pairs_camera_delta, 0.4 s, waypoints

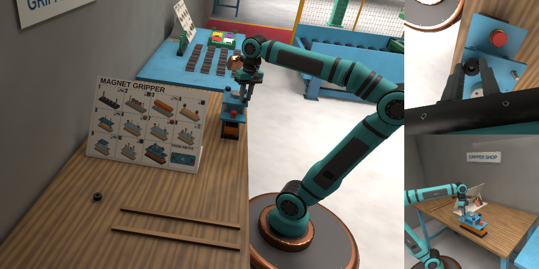R 185 -158 1404, -11 85 52, -92 12 -38, 24. Base. Camera 745, 11 -85 -52

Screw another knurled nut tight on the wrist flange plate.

position x=+0 y=+1 z=+0 rotation rx=-5.7 ry=+50.1 rz=+30.6 grip=-24 | base forward=+0 left=+0 turn_left=+0.0
